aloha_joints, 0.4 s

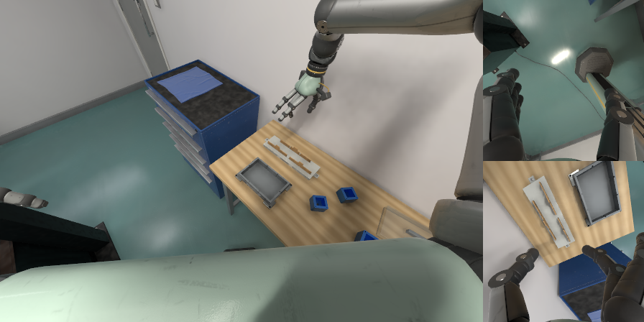R joints 123 27 -135 77 -68 37 28, 621 -267 309, -4 4 -100, -30 95 5, 68, tips 0 -49 145, 23 102 129, 0 37 146, -23 102 129. L joints 34 132 -20 133 -80 38 -154, 266 474 407, 0 0 -100, 0 -100 0, 126, tips 0 76 145, 23 -74 147, 0 -74 147, -23 -74 147. Torso joints 865. Base. Camera 125 -4 720, 56 -4 -83, -7 -100 0
[0.596, 2.297, -0.347, 2.313, -1.393, 0.670, -2.682, 1.00, 0.000, 0.076, 0.145, 0.023, -0.074, 0.147, 0.000, -0.074, 0.147, -0.023, -0.074, 0.147, 2.141, 0.468, -2.352, 1.345, -1.195, 0.650, 0.482, 0.54, 0.000, -0.049, 0.145, 0.023, 0.102, 0.129, 0.000, 0.037, 0.146, -0.023, 0.102, 0.129, 0.865, 0.000, 0.000, 0.000]

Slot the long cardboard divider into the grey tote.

[0.596, 2.297, -0.347, 2.312, -1.393, 0.669, -2.682, 1.00, 0.000, 0.076, 0.145, 0.023, -0.074, 0.147, 0.000, -0.074, 0.147, -0.023, -0.074, 0.147, 1.972, 0.515, -2.313, 1.202, -1.191, 0.583, 0.219, 0.33, 0.000, -0.035, 0.145, 0.023, 0.102, 0.129, 0.000, 0.025, 0.147, -0.023, 0.102, 0.129, 0.865, 0.000, 0.000, 0.000]
